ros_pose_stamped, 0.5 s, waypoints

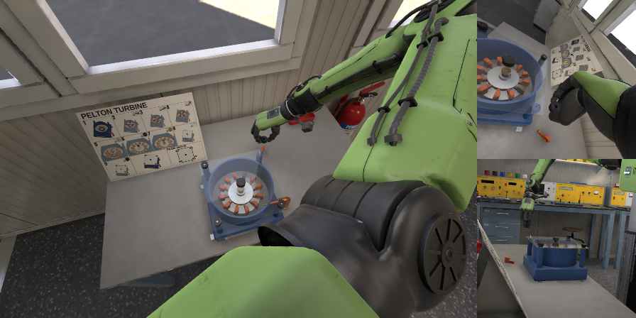R 412 -392 217, 4 -3 -100, 68 73 1, 17, tips 15 30 124, 24 62 126, 6 62 126, -10 43 56. Base. Head -37 57. Camera 106 -43 795, 43 -33 -84, -61 -80 0
pose: {position: {x: 0.4124, y: -0.3922, z: 0.2172}, orientation: {x: 0.367, y: 0.930, z: -0.004, w: 0.026}}
gripper: {position: 0.0168}
thumb: {thumb_x: 0.0146, thumb_y: 0.0301, thumb_z: 0.1242}
index: {index_x: 0.0238, index_y: 0.0622, index_z: 0.1255}
middle: {middle_x: 0.0062, middle_y: 0.0616, middle_z: 0.1260}
ring: {ring_x: -0.0098, ring_y: 0.0426, ring_z: 0.0559}
base: {forward: 0.0000, left: 0.0000, turn_left: 0.000}
head: {pan: -0.651, tilt: 1.001}

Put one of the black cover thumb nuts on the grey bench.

pose: {position: {x: 0.4048, y: -0.4403, z: 0.2092}, orientation: {x: 0.455, y: 0.889, z: 0.055, w: 0.027}}
gripper: {position: 0.0024}
thumb: {thumb_x: 0.0166, thumb_y: 0.0512, thumb_z: 0.1172}
index: {index_x: 0.0217, index_y: 0.0505, index_z: 0.1216}
middle: {middle_x: 0.0058, middle_y: 0.0499, middle_z: 0.1210}
ring: {ring_x: -0.0098, ring_y: 0.0422, ring_z: 0.0561}
